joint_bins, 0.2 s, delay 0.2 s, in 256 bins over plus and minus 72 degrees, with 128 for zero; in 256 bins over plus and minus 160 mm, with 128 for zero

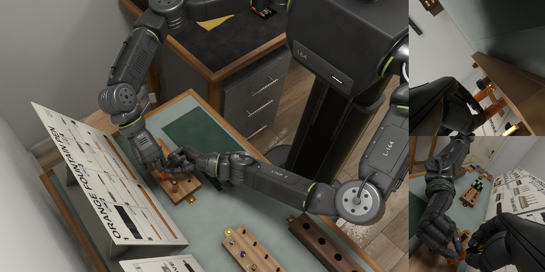R joints 82 33 -93 68 123 -62 -60, 573 -108 109, -10 5 -99, 10 99 4, 9, tips 13 27 104, 20 48 105, 5 49 105, -8 34 55, -18 33 50. L joints 57 21 -96 90 -53 -25 31, 556 -103 69, 96 -25 -14, 26 97 0, 0, tips 13 -34 103, 14 -46 105, 6 -37 55, -9 -35 49, -18 -35 44. Torso joints 745. Base. Camera 791 344 917, -37 -45 -81, -78 63 0

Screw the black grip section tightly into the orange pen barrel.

143 128 107 143 99 145 193 0 128 128 128 128 127 128 127 127 128 128 128 127 128 128 127 128 128 128 128 128 128 128 0 128 128 128 128 128 128 128 128 128 128 128 129 128 128 128 127 128 128 128
